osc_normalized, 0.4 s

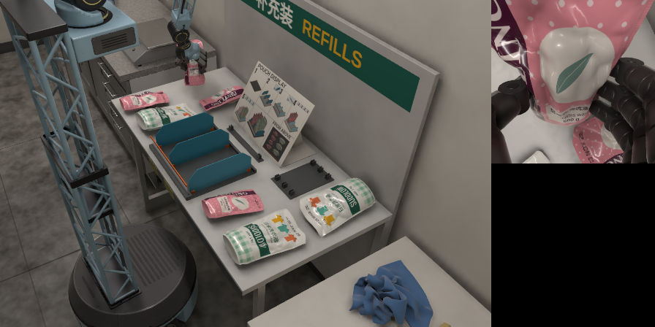R 654 395 137, 39 25 -88, 76 -63 16, 64, tips 0 -53 176, 30 33 178, 0 35 178, -30 32 178. Camera -361 -1431 1301, 44 61 -66, 81 -59 0

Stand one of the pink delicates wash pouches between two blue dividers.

[-0.038, -0.003, -0.056, 0.248, -0.289, -0.729, 0.40, 0.000, 0.031, -0.002, 0.000, -0.009, 0.000, 0.000, -0.010, 0.000, 0.000, -0.018, -0.005]
